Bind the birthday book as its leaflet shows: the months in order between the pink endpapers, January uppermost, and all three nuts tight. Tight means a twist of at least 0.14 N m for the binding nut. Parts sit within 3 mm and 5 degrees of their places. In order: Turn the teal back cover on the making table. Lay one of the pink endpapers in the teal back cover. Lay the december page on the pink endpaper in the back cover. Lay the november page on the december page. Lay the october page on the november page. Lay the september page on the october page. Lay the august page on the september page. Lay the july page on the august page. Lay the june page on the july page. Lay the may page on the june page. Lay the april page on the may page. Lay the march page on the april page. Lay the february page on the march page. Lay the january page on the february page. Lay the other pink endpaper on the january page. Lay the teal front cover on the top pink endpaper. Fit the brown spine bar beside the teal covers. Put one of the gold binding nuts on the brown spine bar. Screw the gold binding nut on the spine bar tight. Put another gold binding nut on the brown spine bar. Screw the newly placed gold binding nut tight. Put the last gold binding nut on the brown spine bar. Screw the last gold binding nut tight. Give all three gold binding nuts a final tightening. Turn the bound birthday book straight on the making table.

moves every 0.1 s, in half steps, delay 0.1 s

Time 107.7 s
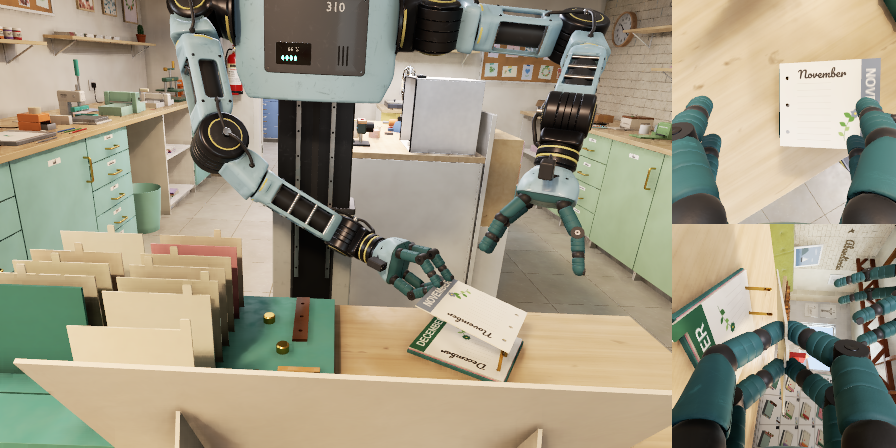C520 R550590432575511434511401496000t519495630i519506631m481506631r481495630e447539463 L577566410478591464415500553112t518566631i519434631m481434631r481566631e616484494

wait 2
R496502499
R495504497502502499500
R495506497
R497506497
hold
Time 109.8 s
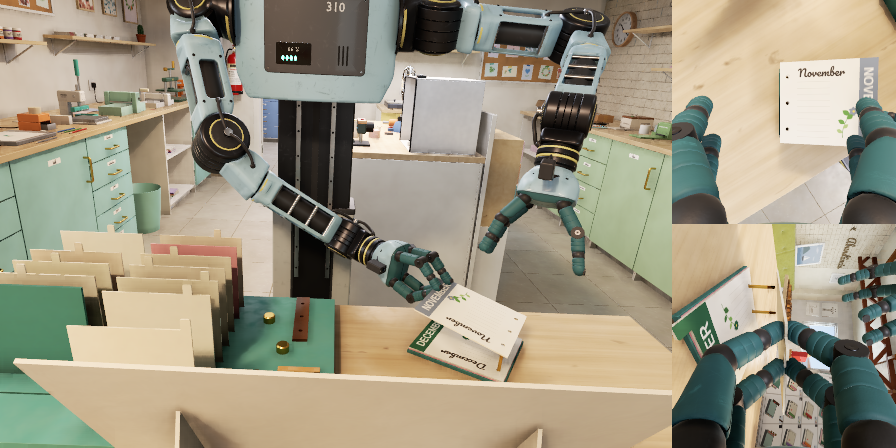C520 R550591431574511434511401496000t519495630i519506631m481506631r481495630e447539463 L577566410478591464415500553112t518566631i519434631m481434631r481566631e616484494

hold
Rt500519489
hold
hold
R497498503
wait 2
R497498503500502500500
hold
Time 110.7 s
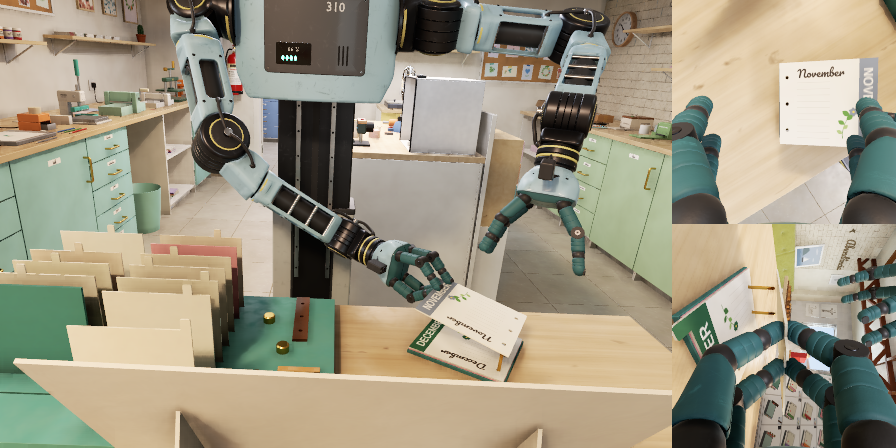C520 R550591431575511434511401496000t519495630i519506631m481506631r481495630e447539463 L577566410478591464415500553112t518566631i519434631m481434631r481566631e616484494

hold
R498498501
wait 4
R499500503
hold
hold
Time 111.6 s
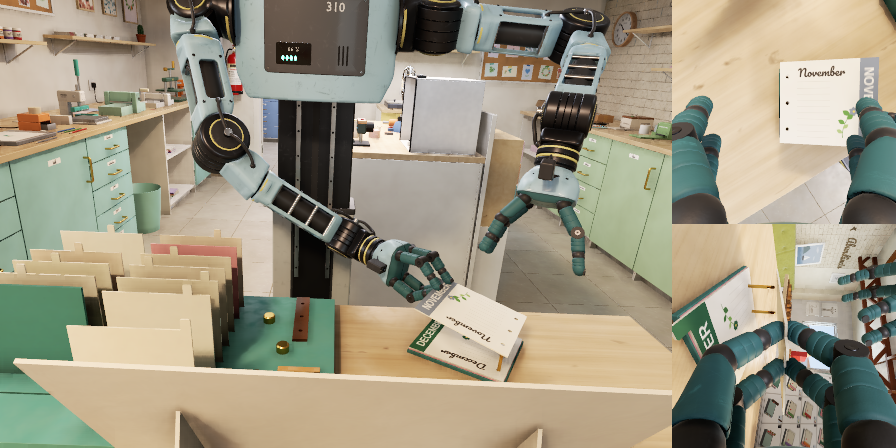C520 R550591431574511434511401496000t519495630i519506631m481506631r481495630e447539464 L577566410478591464415500553112t518566631i519434631m481434631r481566631e616484494

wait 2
R498500501
R498508501e505506494 Le501508504
R499516503e505514494 Le500516506
R499522503e503522495 Le500520508
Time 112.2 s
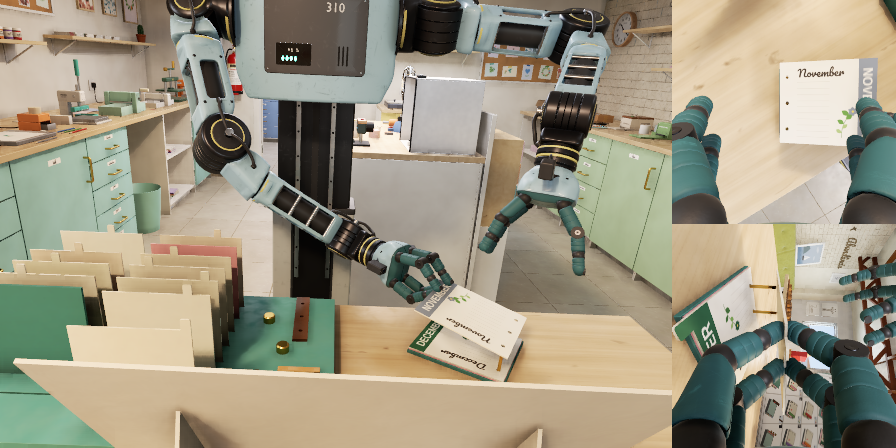C520 R550592431574511434511401496000t519495630i519506631m481506631r481495630e448539464 L577566410478591464415500553112t518566631i519434631m481434631r481566631e616484494

R499518503
hold
Rt500518490i500466474m500466474
hold
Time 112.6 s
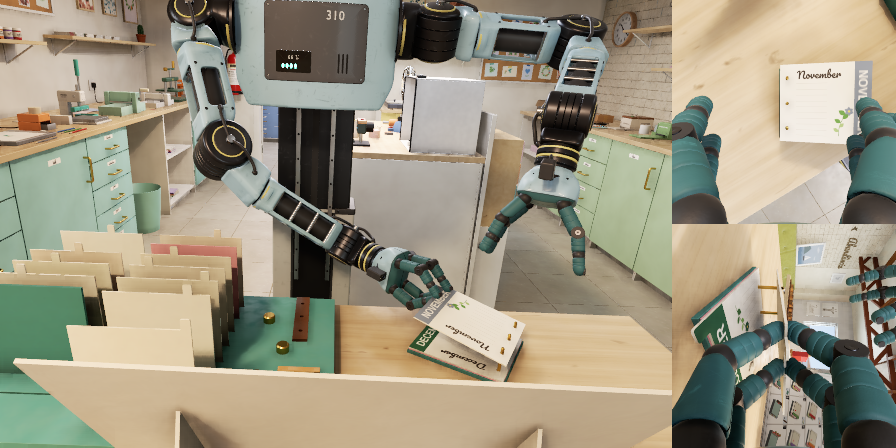C520 R550595431574511434511401496000t519495630i519506631m481506631r481495630e448542463 L577566410478591464415500553112t518566631i519434631m481434631r481566631e616487495

hold
Rt500511495i500479488m500479488r500518490
Rt500501499i500498499m500498499r500502499
Rt500498500i500502500m500502500r500498500
Rt500496500i500504500m500504500r500496500
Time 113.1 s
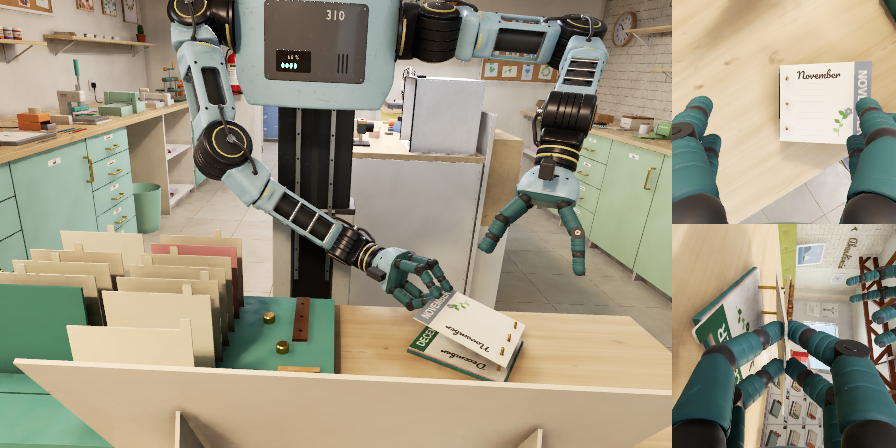C520 R550595431574511434511401496000t519494630i519508631m481507631r481493630e448542463 L577566410478591464415500553112t518566631i519434631m481434631r481566631e616487495

Rt500493500i500506499m500506499r500493500
Rt500493500i500506499m500506499r500492500
Ri500504500m500504500r500496501
Rt500498501
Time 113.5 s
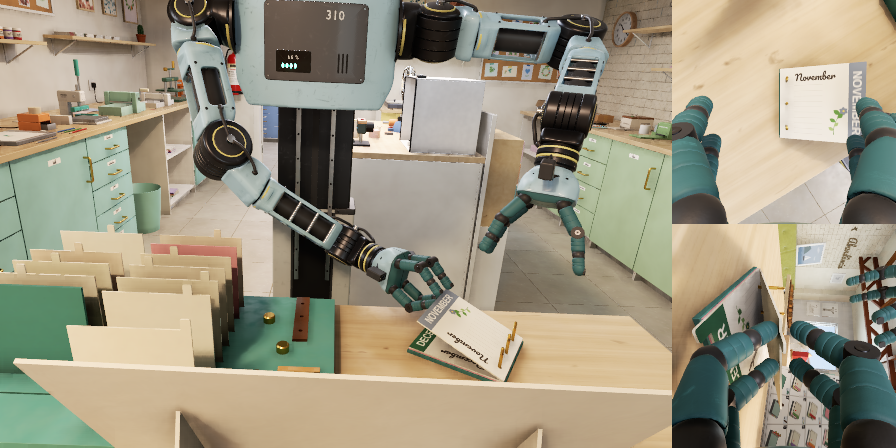C520 R550595431574511434511401496011t519487630i519514631m481513630r481486630e448542463 L577566410478591464415500553112t518566631i519434631m481434631r481566631e616487495

R496498501
R491498505
R486498509
R479498513
